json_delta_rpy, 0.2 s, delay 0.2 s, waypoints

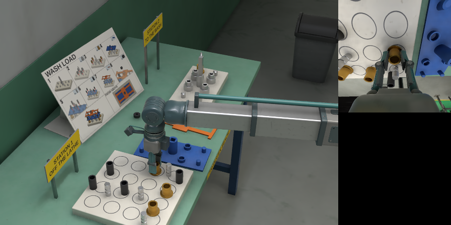R 853 116 29, 0 0 -100, -9 -100 0, 29. Base. Camera 464 1264 1138, 23 -77 -59, -96 -28 0

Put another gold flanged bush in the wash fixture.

{"arm": {"position": {"x": 0.1, "y": 0.0, "z": 26.2}, "rotation": {"roll": 0.1, "pitch": 0.4, "yaw": 0.6}, "grip": 0.00}, "base": {"forward": -0.1, "left": 0.0, "turn_left": 0.0}}
